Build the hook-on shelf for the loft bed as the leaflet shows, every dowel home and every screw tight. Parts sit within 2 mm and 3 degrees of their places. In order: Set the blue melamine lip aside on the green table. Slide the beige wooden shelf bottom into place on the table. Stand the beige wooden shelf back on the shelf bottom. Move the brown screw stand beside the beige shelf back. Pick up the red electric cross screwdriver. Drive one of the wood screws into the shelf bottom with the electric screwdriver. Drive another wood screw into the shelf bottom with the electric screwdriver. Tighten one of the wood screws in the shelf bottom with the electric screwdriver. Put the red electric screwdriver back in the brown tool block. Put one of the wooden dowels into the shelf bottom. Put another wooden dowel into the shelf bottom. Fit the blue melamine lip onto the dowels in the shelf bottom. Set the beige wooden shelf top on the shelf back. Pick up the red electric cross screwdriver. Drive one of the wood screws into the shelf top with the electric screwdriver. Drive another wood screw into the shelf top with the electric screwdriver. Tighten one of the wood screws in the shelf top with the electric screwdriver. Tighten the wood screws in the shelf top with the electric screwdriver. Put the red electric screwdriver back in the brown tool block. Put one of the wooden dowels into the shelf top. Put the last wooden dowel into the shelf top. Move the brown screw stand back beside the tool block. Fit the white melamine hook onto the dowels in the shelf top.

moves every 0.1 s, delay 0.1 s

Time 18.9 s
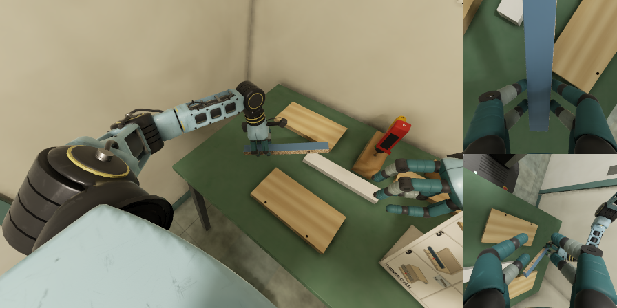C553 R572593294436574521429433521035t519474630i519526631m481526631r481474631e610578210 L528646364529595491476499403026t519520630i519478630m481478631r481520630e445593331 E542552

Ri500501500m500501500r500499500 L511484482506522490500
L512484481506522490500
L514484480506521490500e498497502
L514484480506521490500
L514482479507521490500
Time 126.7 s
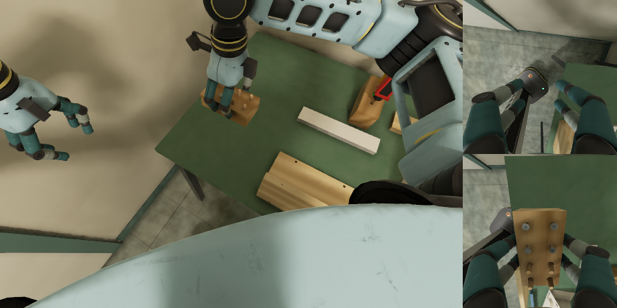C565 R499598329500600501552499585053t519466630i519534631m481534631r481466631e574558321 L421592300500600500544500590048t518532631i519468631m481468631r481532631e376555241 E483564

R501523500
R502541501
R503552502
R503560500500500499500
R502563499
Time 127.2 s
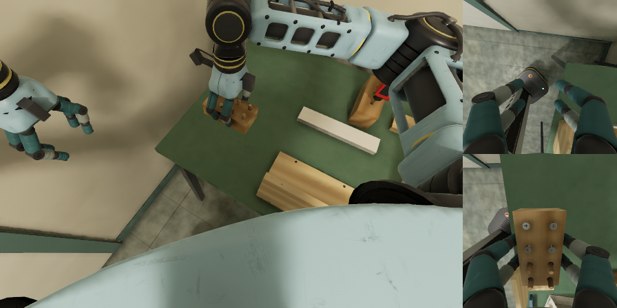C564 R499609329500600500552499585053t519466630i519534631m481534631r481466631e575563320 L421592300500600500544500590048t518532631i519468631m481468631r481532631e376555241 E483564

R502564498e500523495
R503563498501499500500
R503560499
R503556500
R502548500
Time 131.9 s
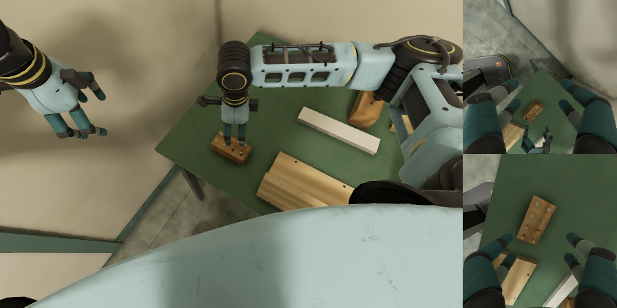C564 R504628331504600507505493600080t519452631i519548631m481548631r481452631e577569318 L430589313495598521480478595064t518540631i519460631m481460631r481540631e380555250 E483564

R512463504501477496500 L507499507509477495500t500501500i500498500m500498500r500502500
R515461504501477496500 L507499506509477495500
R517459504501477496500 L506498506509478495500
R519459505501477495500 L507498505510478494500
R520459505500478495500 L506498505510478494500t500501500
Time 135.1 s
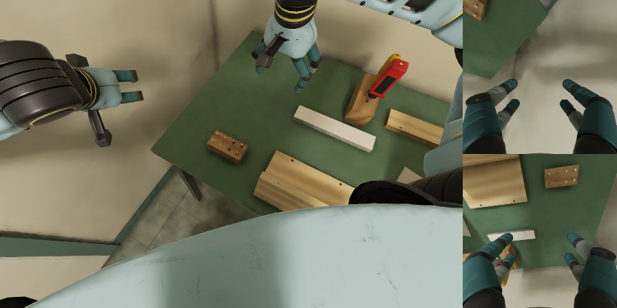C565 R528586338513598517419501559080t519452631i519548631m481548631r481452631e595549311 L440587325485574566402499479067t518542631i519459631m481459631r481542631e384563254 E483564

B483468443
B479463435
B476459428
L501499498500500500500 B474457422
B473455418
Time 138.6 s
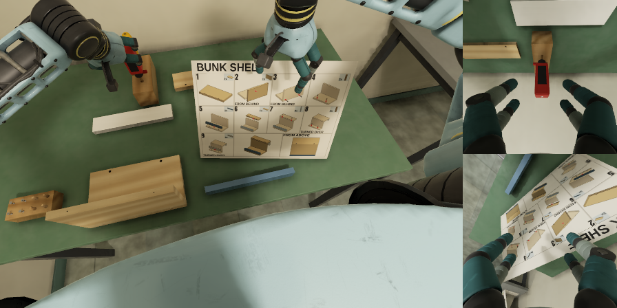C565 R528587338512598517419500559080t519452631i519548631m481548631r481452631e594549311 L426600369485575564402499479067t518542631i519459631m481459631r481542631e394567268 E483564

L491508525
hold
hold
hold
L500499499
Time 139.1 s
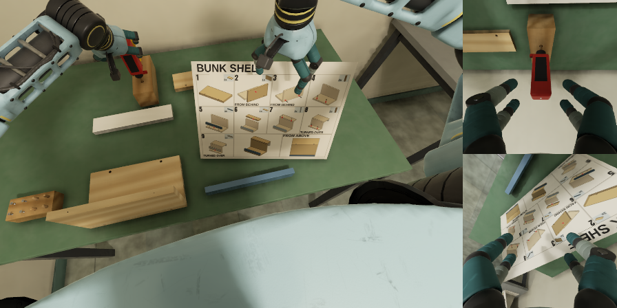C565 R528587338512598517419500559080t519452631i519548631m481548631r481452631e594549311 L422604380485574565402499479067t518542631i519459631m481459631r481542631e400568273 E483564

hold
L499502501
L498507504
L496513508
L495518512
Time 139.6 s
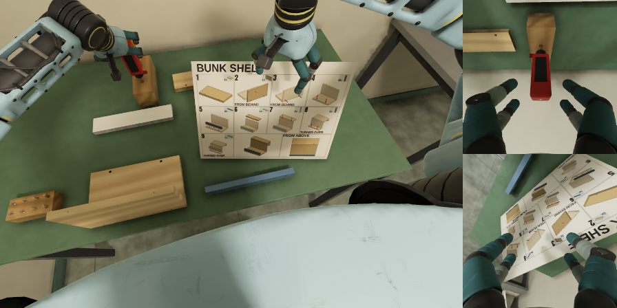C565 R528587338512598517419500559080t519452631i519548631m481548631r481452631e594549311 L422605381485574565402499479067t518542631i519459631m481459631r481542631e400568274 E483564

L495520515
L495520515
L496519515
L496517513
L497514511
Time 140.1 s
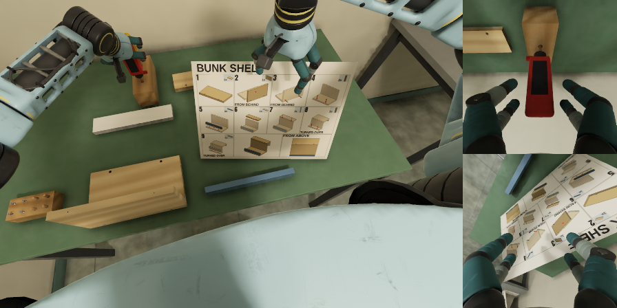C565 R528587338512598517419500559080t519452631i519548631m481548631r481452631e594549311 L420614388485574565402499479067t518542631i519459631m481459631r481542631e406570277 E483564

L498510508
L499506505
L499503502
hold
hold
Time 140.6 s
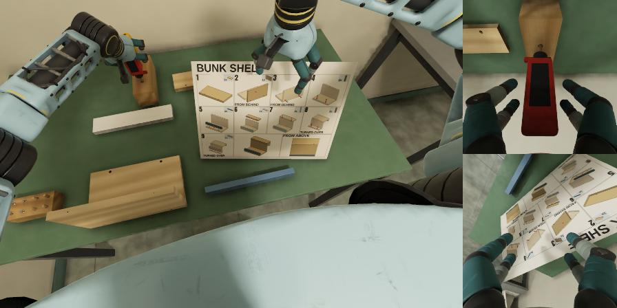C565 R528587338512598517419500559080t519452631i519548631m481548631r481452631e594549311 L419618391485574565402499479067t518542631i519459631m481459631r481542631e411571280 E483564

hold
Lt500495500i500505500m500505500r500495500
hold
Lt500495500i500505500m500505500r500495500
Lt500495500i500505500m500505500r500495500
Lt500495500i500505500m500505500r500495500
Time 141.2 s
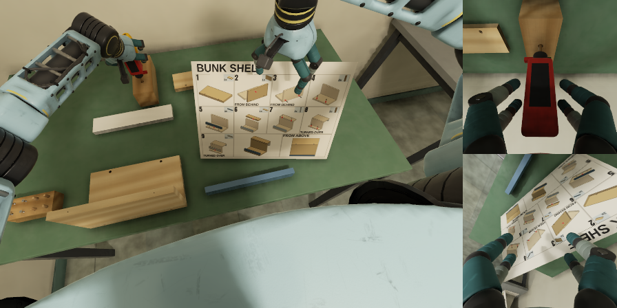C565 R528587338512598517419500559080t519452631i519548631m481548631r481452631e594549311 L419618391485574566402499479057t518537631i519463631m481463631r481537631e411571279 E483564

Lt500495500i500505500m500505500r500495500
Lt500495500i500505500m500505500r500495500
Lt500495500i500505500m500505500r500495500
Lt500495500i500505500m500505500r500495500
Lt500495500i500505500m500505500r500495500
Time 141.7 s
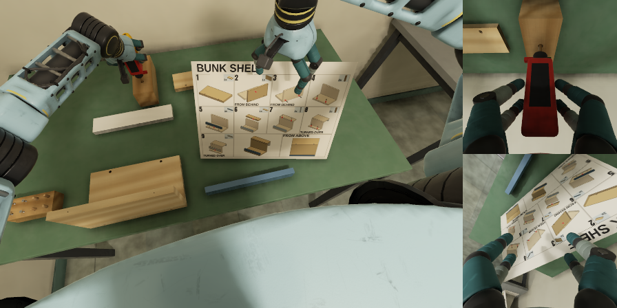C565 R528587338512598517419500559080t519452631i519548631m481548631r481452631e594549311 L419618391485574566402499479043t518529631i519470631m481470631r481530631e411571280 E483564

Lt501500500i500505500m500505500r500495500
Lt500499500i500501500m500501500r500499500
Lt500484496i500523493m500523493r500477493
Lt500470487i500542478m500542478r500457478
Lt500462479i500552463m500552463r500447463
hold
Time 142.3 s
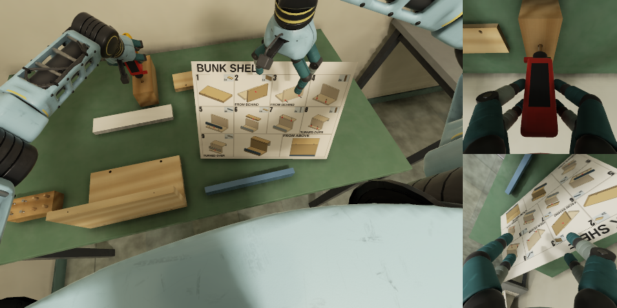C565 R528587338512598517419500559080t519452631i519548631m481548631r481452631e594549311 L419618391485574566402499479035t519525630i519474631m481474631r481526631e411571279 E483564

Lt500464481
Li500552463r500450464
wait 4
L501498498
hold
hold
L500492498
L500486498
L500477498
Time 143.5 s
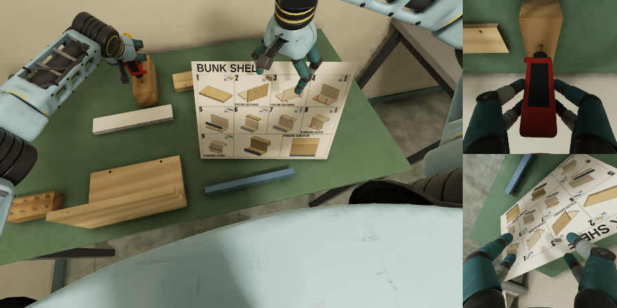C565 R528587338512598517419500559080t519452631i519548631m481548631r481452631e594549311 L420617391485574566402499479034t519524630i519474631m481474631r481525631e411571279 E483564

L501471497
L501467497
L500465497
L499464497
L499463498
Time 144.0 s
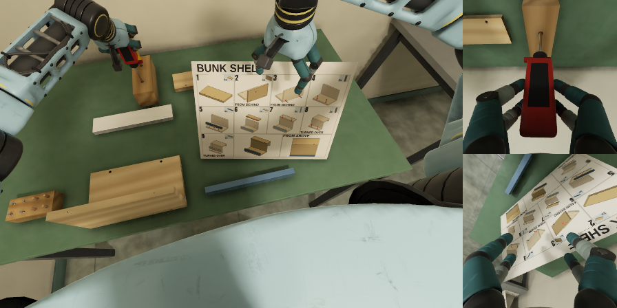C565 R528587338512598517419500559080t519452631i519548631m481548631r481452631e594549311 L420605391485574566402499479034t519524630i519474631m481474631r481525631e409567279 E483564

L499466498
L500472498
L500481498
hold
hold
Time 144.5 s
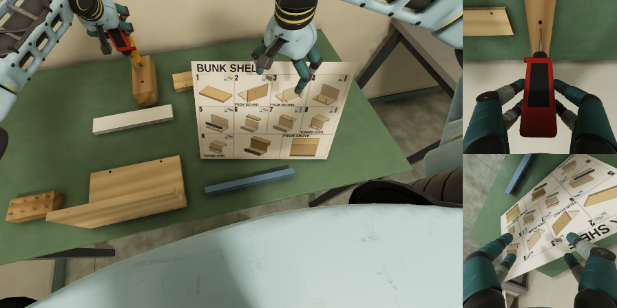C565 R528587338512598517419500559080t519452631i519548631m481548631r481452631e594549311 L419594391485574565402499479034t519524630i519474631m481474631r481525631e408562280 E483564

hold
hold
B500500503
B499500513
B499499528
B498498543
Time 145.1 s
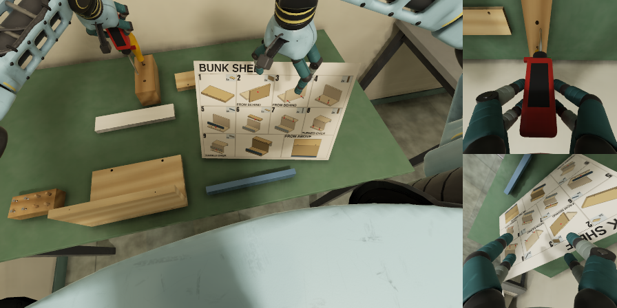C565 R528587338512598517419500559080t519452631i519548631m481548631r481452631e595549310 L419594390485574565402499479034t519524630i519474631m481474631r481525631e409562281 E483564

B498498555
B497498565
B497498573
B496498577
B496498578
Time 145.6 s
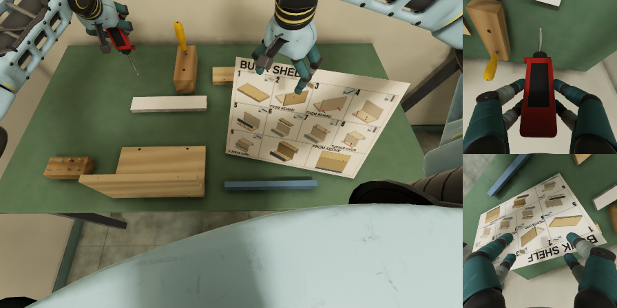C565 R528587338512598516419500559080t519452631i519548631m481548631r481452631e596549308 L419594390485574565402499479034t519524630i519474631m481474631r481525631e410562283 E483564

B496498575
B497498570
B498498561
B498498550
B498499536
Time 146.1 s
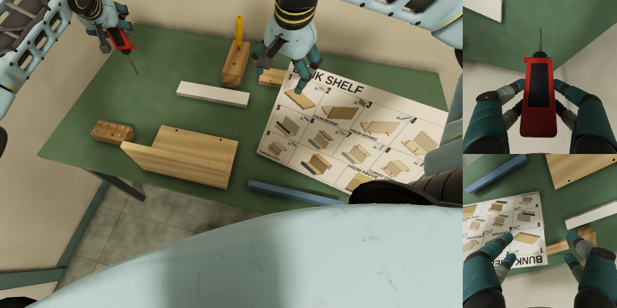C565 R528587338513598517419500559080t519452631i519548631m481548631r481452631e594549311 L419594391485574566402499479034t519524630i519474631m481474631r481525631e409562280 E483564

B499499520
hold
hold
hold
Lt500465482i500552462m500552462r500450465
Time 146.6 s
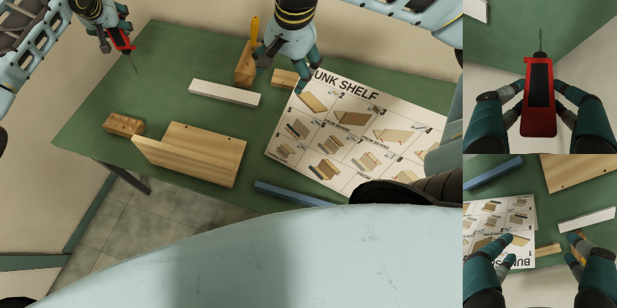C565 R528587338512598517419500559080t519452631i519548631m481548631r481452631e594549311 L419594391485574566402499479034t519524630i519474631m481474631r481525631e408562280 E483564

hold
hold
E507499
E529493
E560486
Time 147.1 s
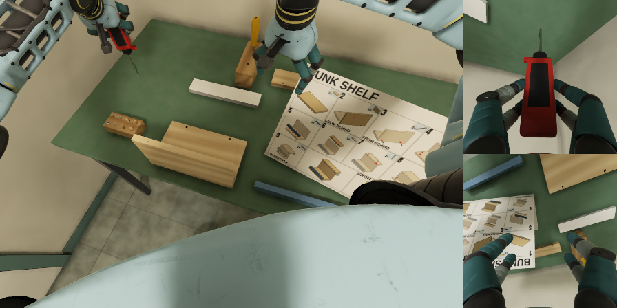C564 R529587337513598516420500560080t519452631i519548631m481548631r481452631e595549310 L421594391486574566402499480034t519524630i519474631m481474631r481525631e409562281 E484564

E585479
E590478
E572482
hold
hold
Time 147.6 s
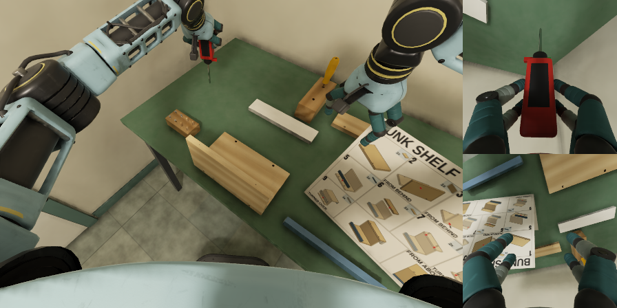C559 R565589318518598511448500585080t519452631i519548631m481548631r481452631e616550268 L485595408511574566402499517034t519524630i519474631m481474631r481525631e433564310 E505558

hold
hold
hold
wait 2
R499501501499496500500 L491499490
R499503505498491500500t500502500m500499500r500501500 L482500480
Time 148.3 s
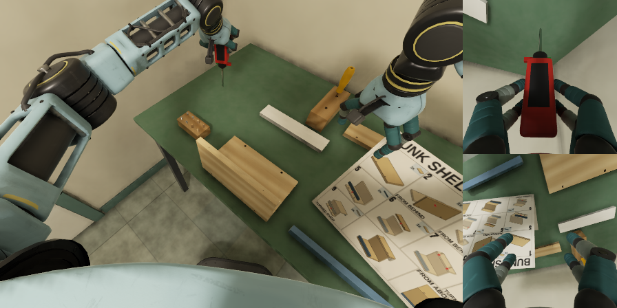C559 R569589315518598510451500587080t519452631i519548631m481548631r481452631e618551263 L493595409514574566402499522034t519524630i519474631m481474631r481525631e436564313 E508558

R499506509497484500500t500501500i500499500 L470501468
R498507511496479500500t500501500i500500499 L461501461500501499500
R498508513496477500500t500505500i500494500m500493500r500507500 L455501457
R498508514495476500500t500502500i500497500m500497500r500502500 L453502456
R499509514495476500500t500506500i500491500m500491500r500508500 L453503456499501499500
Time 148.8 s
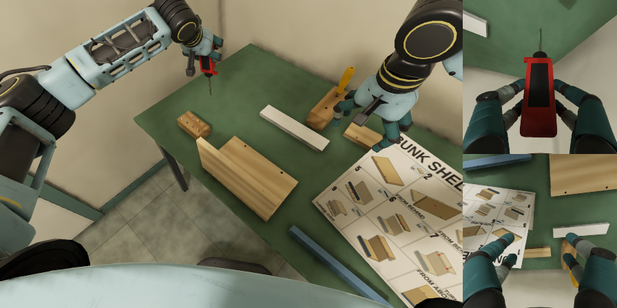C559 R569592319516598509431505572074t519455631i519546631m481545631r481455631e617552264 L479596395515573566403500522034t519524630i519474631m481474631r481525631e418567308 E508558

R499511514495475500500t500501500i500499500m500499500r500501500 L454503456
R499512516496475501500 L454505455
R498513518496476501500t500500501i500501500m500501500r500499500 L457507457
R498516520497476501500t500501500i500499500r500501500 L470515468500500500500
R498519523497476500500t500501500i500499500r500501500 L485521482
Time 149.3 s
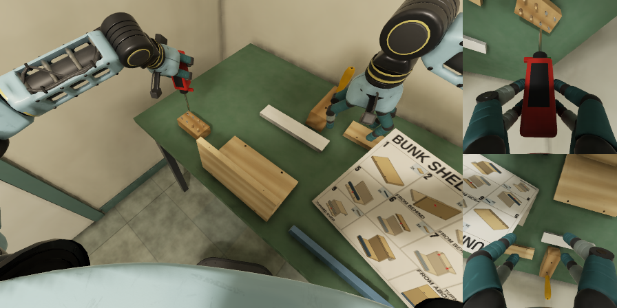C558 R568597327512599506410508543069t519458631i519543631m481542631r481458631e615554268 L461598378516573566403500523034t519524630i519474631m481474631r481525631e395568294 E508558

R498521525497475500500t500508500i500489500m500489500r500511500 L497522494
R498523526497475501500t500505500i500495500m500495500r500505500e488504515 L502518498499500500500
R498524524497476501500t500506500i500492500m500491500r500508500 L502511498e501501501
R497525522498476501500t500515498i500479496m500479496r500521496 L501504498
R496526519498476501500t500505499i500493499m500493499r500507499 L500499498
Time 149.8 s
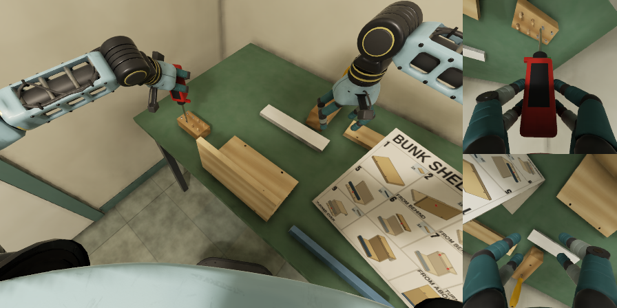C559 R567606337509600504401509508053t519465631i519534631m481534631r481466631e610556274 L459606375516573566403501523034t519524630i519474631m481474631r481525631e391570289 E508558

R494529518498475502500t500511498i500485497m500485497r500515497
R494531516498475502500t500496501i500506501m500507501r500493501
R492533513498475502500t500499501i500505501m500505501r500495501
R490535509498475502500m500507502r500493502
R489536504499476502500i500502501m500502501r500498501 Lt500466483i501552461m501552461r501450465
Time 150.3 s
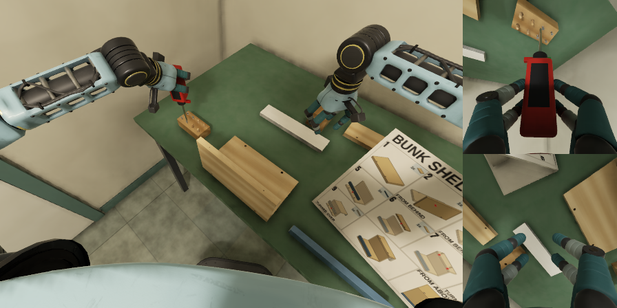C559 R565619344505600502404506472040t519471631i519527630m481527630r481473630e605561279 L459606375516573566403501523034t519524630i519474631m481474631r481525631e391569289 E508558

R488538498499476502500
R487540492499476502500
R486542485499475502500
R486542479499476502500
R487537476499479502500
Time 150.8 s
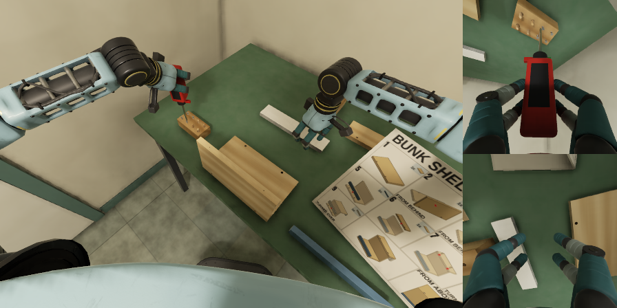C559 R559636343502600501420502440040t519472631i519528631m481528631r481472631e601568280 L459606375516573566403501523034t519524630i519474631m481474631r481525631e391569289 E508558

R489529478499483502500
R493518484
R497509491500495501500
R499502497
hold
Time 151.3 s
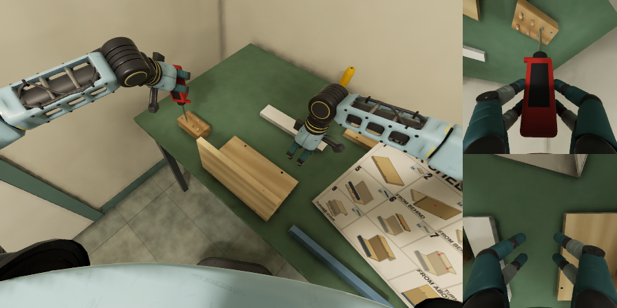C558 R556646336500600500433500426040t519472631i519528631m481528631r481472631e602573278 L459606375516573566403501523034t519524630i519474631m481474631r481525631e391569289 E508558

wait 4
L501499498
hold
hold
L501498499
hold
hold
hold
L499499499
L499500501
L497501503
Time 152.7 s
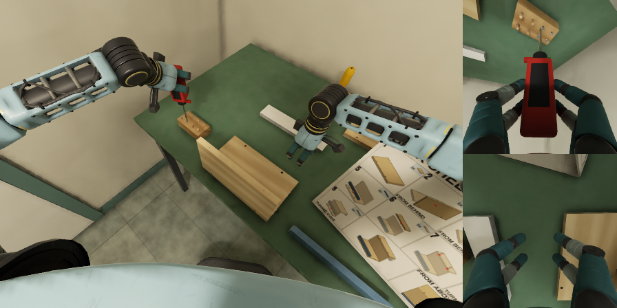C558 R556646336500600500433500426040t519472631i519528631m481528631r481472631e602573278 L460606375516573566403501523034t519524630i519474631m481474631r481525631e392569290 E508558

L497502505
L497503504
L498504503i501552461m501551461r501450465
L500504500t500466484i501552461m501551461r501450465
L500503499i501552461m501551461r501450465
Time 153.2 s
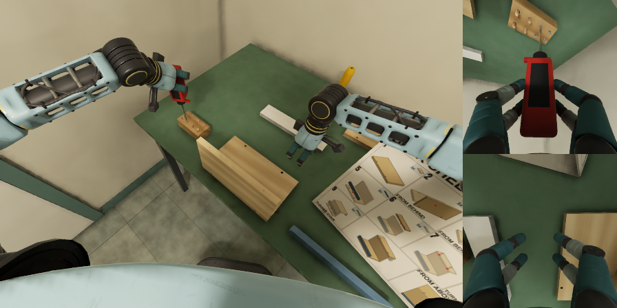C559 R556646336500600500433500426040t519472631i519528631m481528631r481472631e602573278 L458608378516574566403501523034t519524630i519474631m481474631r481525631e392570290 E508558

L500503498i501552461m501551461r501450465
L500503498i501552461m501551461r501450465
Li501552461m501551461r501450465
Li501552461m501551462r501450465
L501500499i501552461m501551462r501450465
